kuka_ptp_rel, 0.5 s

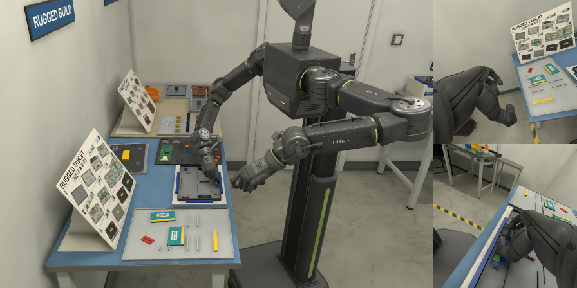R joints 33 44 -78 95 90 -43 -38, 321 -87 34, -36 10 -93, 27 96 0, 0, tips 15 29 90, 16 46 92, 5 37 54, -8 36 48, -18 35 44. L joints 76 104 -90 124 86 -36 27, 400 375 306, 0 -31 -95, -100 0 0, 30, tips 13 -10 91, 13 -69 92, 5 -37 62, -8 -33 56, -18 -32 49. Torso joints 869. Base. Camera 767 1140 875, -30 -84 -46, -95 32 3

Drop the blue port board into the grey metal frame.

R: PTP_REL {A1 -0.08, A2 -0.07, A3 0.06, A4 -0.19, A5 0.08, A6 -0.02, A7 -0.19}
R: GRIP(0.2)
R: SET_thumb({thumb_x 0.6, thumb_y -0.9, thumb_z 0.9})
R: SET_index({index_x -0.6, index_y 2.3, index_z 1.5})
R: SET_middle({middle_x 0.0, middle_y -0.1, middle_z 1.6})
R: SET_ring({ring_x 0.1, ring_y -0.4, ring_z 1.3})
R: SET_little({little_x -0.2, little_y -1.0, little_z 1.5})
L: PTP_REL {A1 0.00, A2 -0.04, A3 -0.01, A4 -0.06, A5 0.03, A6 0.00, A7 -0.03}
L: GRIP(29.9)
